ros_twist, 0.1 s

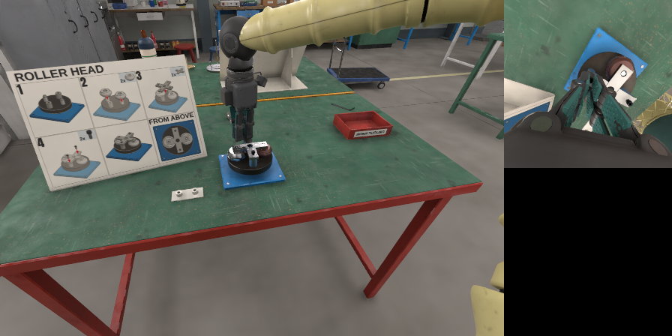R 700 -66 924, 0 0 -100, -95 -32 0, 8. Camera 135 -12 1264, 76 -11 -64, -14 -99 0

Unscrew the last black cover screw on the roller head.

twist: {linear: {x: -0.026, y: -0.022, z: 0.001}, angular: {x: 0.00, y: -0.03, z: 2.06}}
gripper: {position: 0.000}
